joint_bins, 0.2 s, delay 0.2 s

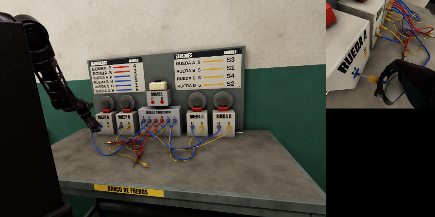R joints 26 16 28 50 -20 -76 141, 437 -469 47, 48 -16 -86, -85 -33 -41, 0, tips 14 30 89, 16 46 92, 6 37 53, -9 36 47, -18 35 43. Torso joints 936. Base. Camera -701 -34 423, 72 -66 -22, -68 -73 -7

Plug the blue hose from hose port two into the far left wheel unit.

129 129 128 126 128 129 128 0 128 128 128 128 128 128 128 128 128 128 128 128 128 128 128 128 128 128 128
